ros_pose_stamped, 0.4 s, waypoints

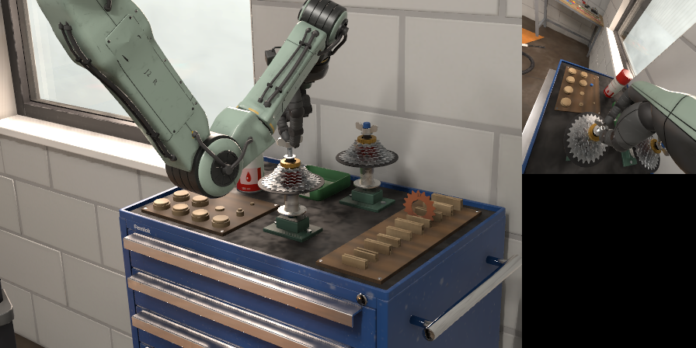R 550 259 189, -2 -6 -100, 10 99 -6, 5, tips 19 39 149, 21 73 150, 8 53 79, -13 51 70. Base. Camera -190 -1109 656, 42 85 -33, 89 -46 -5
pose: {position: {x: 0.5501, y: 0.2591, z: 0.1887}, orientation: {x: -0.048, y: -0.998, z: 0.031, w: 0.009}}
gripper: {position: 0.0048}
thumb: {thumb_x: 0.0191, thumb_y: 0.0389, thumb_z: 0.1487}
index: {index_x: 0.0212, index_y: 0.0726, index_z: 0.1498}
middle: {middle_x: 0.0084, middle_y: 0.0530, middle_z: 0.0791}
ring: {ring_x: -0.0135, ring_y: 0.0505, ring_z: 0.0703}
base: {forward: 0.0000, left: 0.0000, turn_left: 0.000}

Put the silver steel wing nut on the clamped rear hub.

pose: {position: {x: 0.5498, y: 0.2584, z: 0.1858}, orientation: {x: -0.048, y: -0.998, z: 0.031, w: 0.009}}
gripper: {position: 0.0000}
thumb: {thumb_x: 0.0199, thumb_y: 0.0440, thumb_z: 0.1472}
index: {index_x: 0.0222, index_y: 0.0687, index_z: 0.1488}
middle: {middle_x: 0.0084, middle_y: 0.0530, middle_z: 0.0787}
ring: {ring_x: -0.0135, ring_y: 0.0505, ring_z: 0.0698}
